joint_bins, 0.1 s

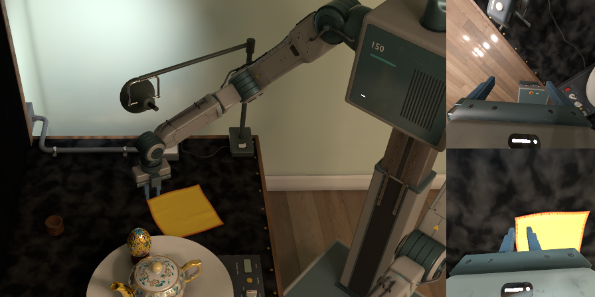R joints 3 37 71 38 -78 -79, 452 -571 51, 0 0 -100, -92 39 0, 25. L joints 43 0 59 0 -102 0, 724 239 237, 0 0 -100, 0 -100 0, 110. Torso joints 937. Camera 1374 432 1543, -57 -45 -69, -66 75 6

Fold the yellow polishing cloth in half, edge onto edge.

128 127 119 129 135 121 58 128 128 128 128 128 128 255 128
